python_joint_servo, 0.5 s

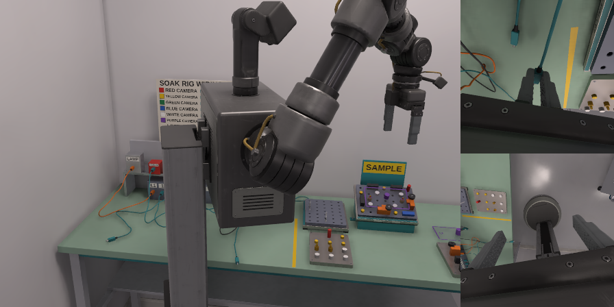R joints 153 -4 -135 101 -28 54 -161, 457 -28 559, 0 0 -100, 0 -100 0, 110. L joints 75 24 126 70 71 15 43, 330 560 87, -27 -27 -92, 75 -66 -3, 12. Torso joints 919. Base. Camera -160 -1023 883, 16 93 -33, 99 -17 0
right.servo_j([2.670, -0.066, -2.357, 1.757, -0.492, 0.938, -2.805])
right.gripper.move(0.110)
left.servo_j([1.315, 0.424, 2.207, 1.222, 1.242, 0.262, 0.747])
left.gripper.move(0.012)
torso.move(0.919)
base.move(0.000, 0.000, 0.000)

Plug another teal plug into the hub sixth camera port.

right.servo_j([2.670, -0.065, -2.357, 1.758, -0.492, 0.937, -2.805])
left.servo_j([1.525, 0.225, 2.065, 1.725, 1.226, 0.203, 0.883])
left.gripper.move(0.000)
